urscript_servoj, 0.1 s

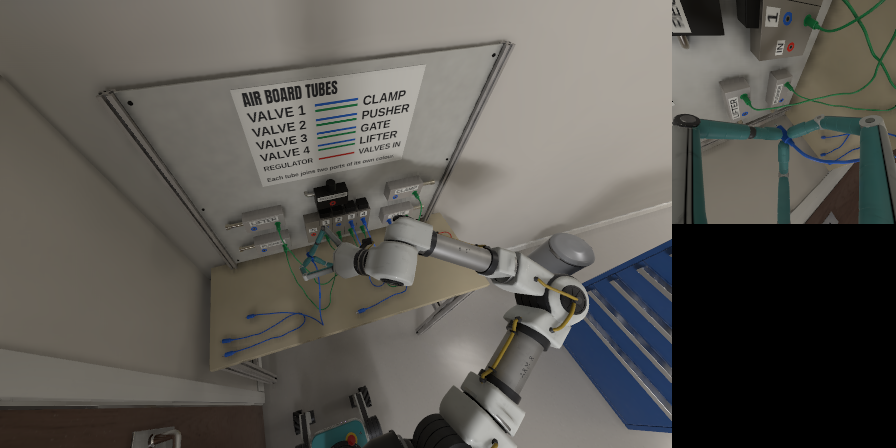R joints 130 61 -91 120 -83 52 65, 570 -40 248, 58 57 -58, -78 19 -59, 10, tips 0 -9 167, 11 6 167, -11 6 167. Torso joints 204. Base. Head -16 53. Camera 218 -29 864, 57 -17 -80, -28 -96 0
servoj([2.2733, 1.0682, -1.5910, 2.0976, -1.4494, 0.9041, 1.1294])
rq_move(241)
set_thumb([0.000, -0.009, 0.167])
set_index([0.011, 0.006, 0.167])
set_middle([-0.011, 0.006, 0.167])
set_torso([0.204])
set_base([0.000, 0.000, 0.0000])
set_head([-0.2873, 0.9295])

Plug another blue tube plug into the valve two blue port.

servoj([2.2277, 1.2068, -1.6127, 2.1688, -1.5565, 0.8611, 1.2297])
rq_move(255)
set_thumb([0.000, -0.008, 0.166])
set_index([-0.002, 0.003, 0.160])
set_middle([0.002, 0.004, 0.160])
set_base([0.000, 0.000, -0.0001])
set_head([-0.2876, 0.9313])
